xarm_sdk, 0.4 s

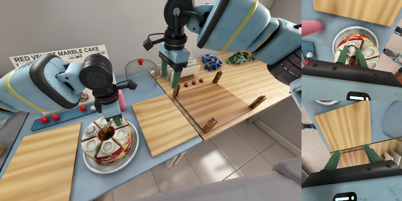R 540 -135 226, 0 1 -100, 97 25 0, 75. L 450 85 119, 0 0 -100, -98 -22 0, 26. Base. Camera 210 -12 460, 68 -10 -72, -15 -99 0
right.set_servo_cartesian([539.9, -134.8, 225.8, -179.9, -0.6, 104.8])
right.set_gripper_position(577)
left.set_servo_cartesian([450.1, 84.6, 119.4, 179.9, -0.1, -77.5])
left.set_gripper_position(200)
base.move(0.0, 0.0, 0.0)

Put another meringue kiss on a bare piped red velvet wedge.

right.set_servo_cartesian([539.9, -134.7, 225.7, -179.9, -0.6, 104.8])
left.set_servo_cartesian([450.1, 84.7, 118.4, 179.9, -0.1, -77.0])
left.set_gripper_position(339)
base.move(-0.2, -0.1, 0.0)
